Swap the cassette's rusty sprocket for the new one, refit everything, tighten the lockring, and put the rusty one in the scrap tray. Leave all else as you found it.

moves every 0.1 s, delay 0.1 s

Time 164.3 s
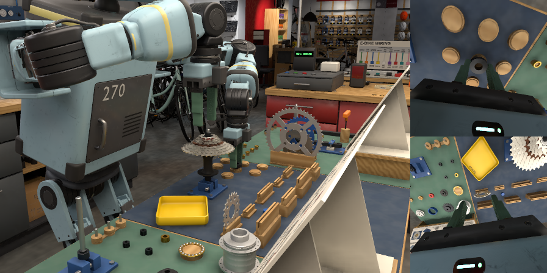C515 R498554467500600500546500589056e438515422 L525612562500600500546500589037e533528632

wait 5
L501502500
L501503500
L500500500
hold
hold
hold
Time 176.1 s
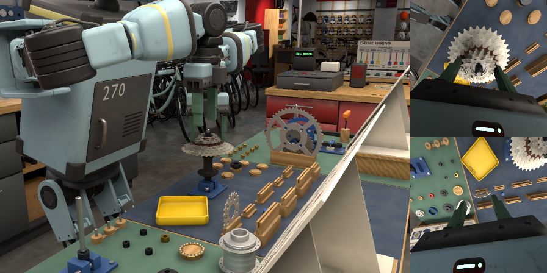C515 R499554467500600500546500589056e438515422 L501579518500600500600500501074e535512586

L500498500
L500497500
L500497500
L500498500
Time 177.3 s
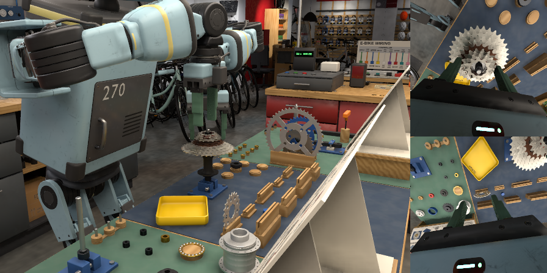C515 R499554467500600500546500589056e438515422 L501577518500600501600500501074e534511586

L500497499
L500497499
L500497499
L500497499
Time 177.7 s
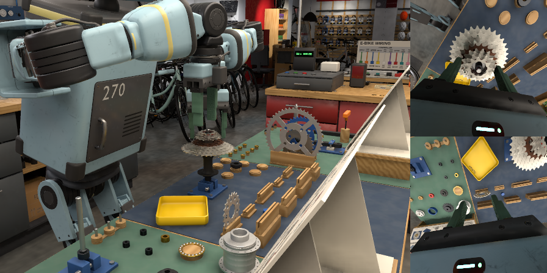C515 R499554467500600500546500589056e438515422 L501576518500600501600500501074e534510587

L500496499
L500496499
L501497500
L501497501
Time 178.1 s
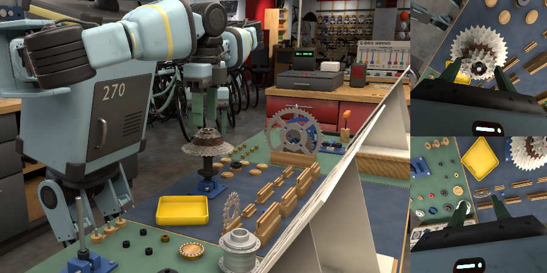C515 R498554467500600500546500589056e438515422 L501575518500600500600500500074e534510587

L500496500
L500496500
L500495500
L500495500
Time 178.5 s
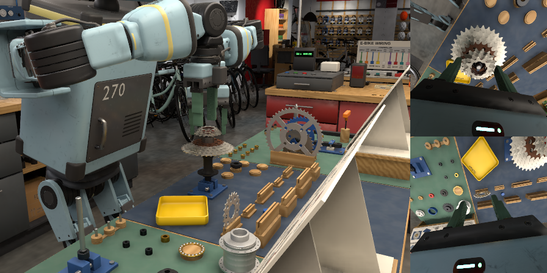C515 R498554467500600500546500589056e438515422 L501574518500600500600500501074e534509587

L500495500
L500495501
L499495501
L499496500
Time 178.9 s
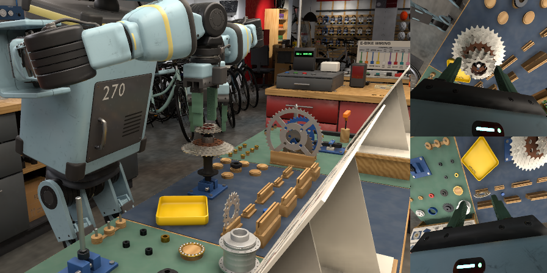C515 R498554467500600500546500589056e438515422 L501571518500600500600500501074e534508587

L499496500
L499495500
L499495500
L500496500
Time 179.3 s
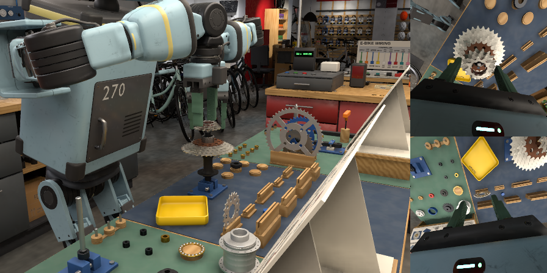C515 R498554467500600500546500589056e438515422 L500570518500600500600500501074e534507587

L500497500
L501497500
L501497500
hold
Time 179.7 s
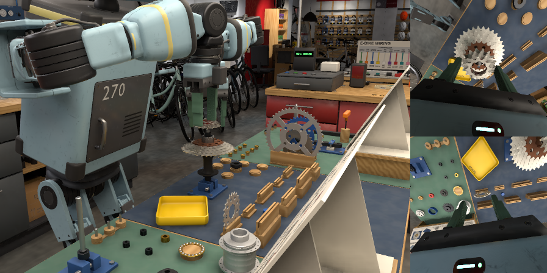C515 R498554467500600500546500589056e438515422 L500568518500600500600500501074e534506587

hold
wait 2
L501500501
L502500502
L503500503
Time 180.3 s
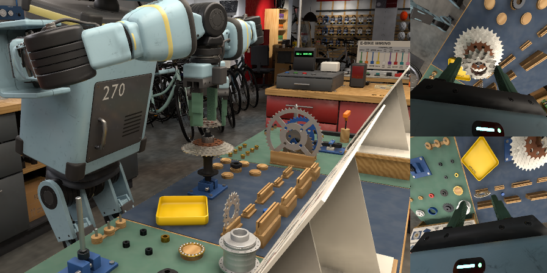C515 R498554467500600500546500589056e438515422 L501568519500600500600500501074e534506588

L504500504
L504499504
L505499505
L506499505
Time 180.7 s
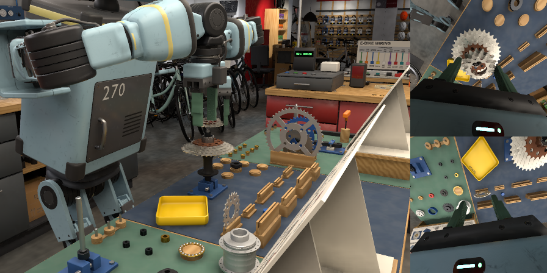C515 R498554467500600500546500589056e438515422 L502568520500600500600500501074e535507590

L507500506
L508501508
L508501509
L508500509e501498512
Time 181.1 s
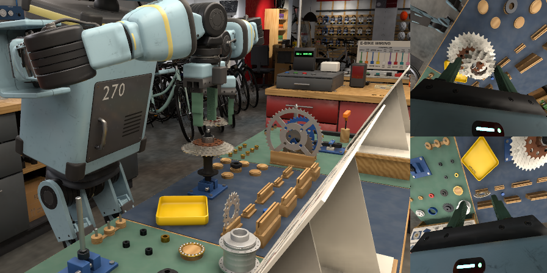C515 R498554467500600500546500589056e438515422 L506568523500600500600500501074e535507594

L510500510
L511499510
L511500511
L511499511
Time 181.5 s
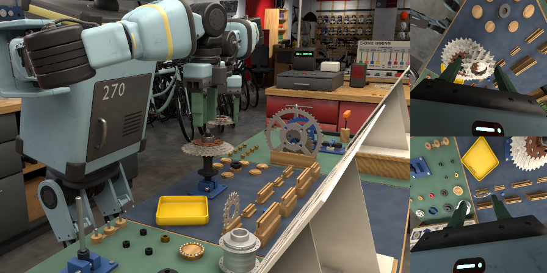C515 R498554467500600500546500589056e438515422 L510568528500600500600500501074e536507600

L512500511
L512501511
L513501512
L515502513
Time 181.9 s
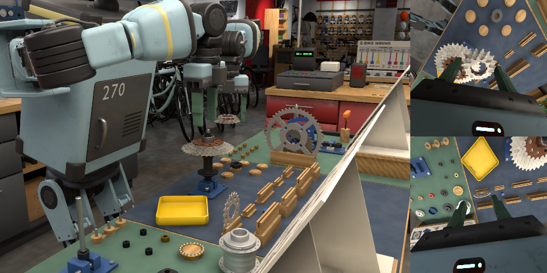C515 R498554467500600500546500589056e438515422 L516569533500600500600500501074e536508606

L516503514
L516504515e499501518
L516504514
L515505513
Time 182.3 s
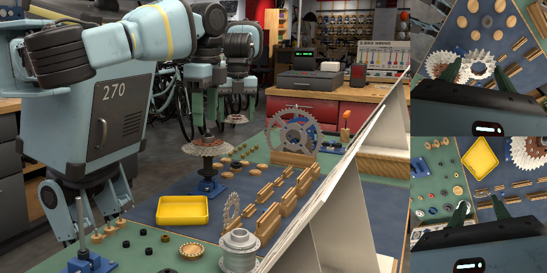C515 R498554467500600500546500589056e438515422 L524570540500600500600500501074e536509616

R500500501 L515506512
R500500502500500500505 L515507512
R499500505500501500500 L514509511
R499500508 L512510509
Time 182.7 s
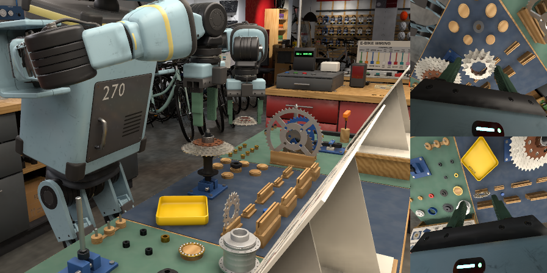C515 R498554468500600500546500589061e438515422 L529573544500600500600500501074e536511620

R500500510500501500500 L510512509
R500500511 L509514510
R499501514500502500500 L510517510
R499501516500502500504 L510519509e499506507
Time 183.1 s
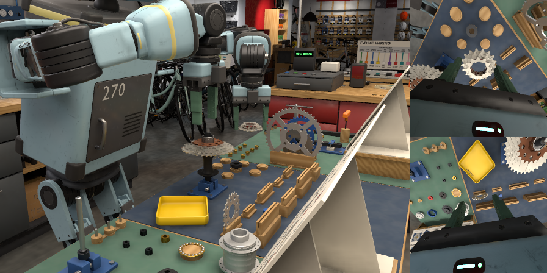C515 R498554473500600500548500588061e441515424 L535580549500600500600500501074e535516626

R500502517500502500500 L509520508
R501502518500503500503 L508518506
R501502520500503500500 L505517504
R501503521500503500503 L503517503
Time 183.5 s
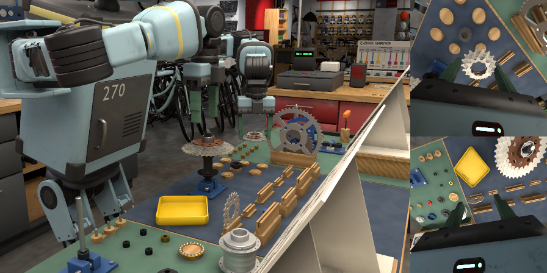C515 R499555482500600500552500586068e446515427 L538589552500600500600500501074e535519627

R501504522500503500500 L503517502
R501505523500503500504 L503516501
R501505523501503500500 L502515501
R501504524501503500504 L501514501
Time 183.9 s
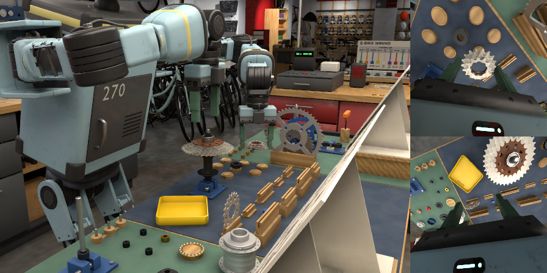C515 R499557490500600500555500583075e450515431 L539595552500600500600500501074e535522627

R500504524500503500500 L500513501
R500506524500503500503 L500512500
R501506525500503500500 L500511500
R503506524500503500504e513498516 L500510501
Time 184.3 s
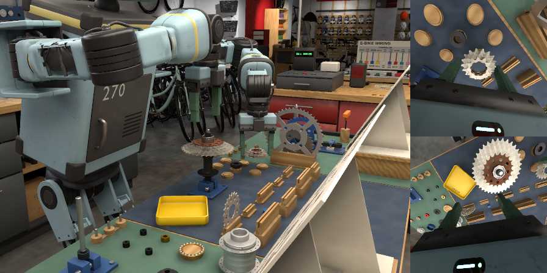C515 R499559501500600500559500581082e456516437 L539601553500600500600500501074e535525627

R502506523500503500500 L500509501
R501507522500503500500 L499508500
R500509520500503500500 L499508501
R501507517501503500505 L500506501
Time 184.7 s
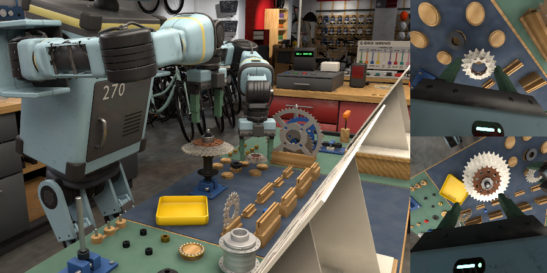C515 R500562511500600500563501578086e462516444 L539605553500600500600500500074e535527626

R501508514501502500500 L501505501
R502509511500502500500 L501504500
R501509508500502500500 L500503499
R500509505500502500503
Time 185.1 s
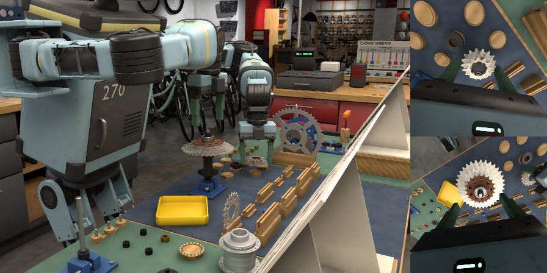C515 R501566517499600500566500575091e466518448 L539608553500600500600500501074e535528626

R500509504 L500500500
R501507503
R501505502500501499500
hold
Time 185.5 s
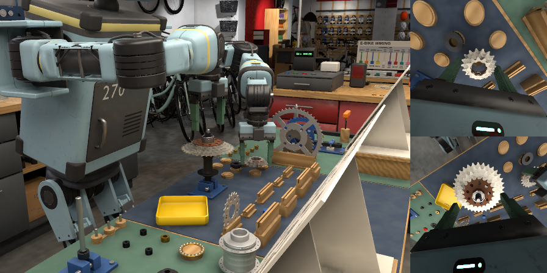C515 R501570519500600500567500574094e467520450 L539608553500600500600500501074e535528626

R500501500500500500500
hold
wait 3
R501502499500501500500
R500505499
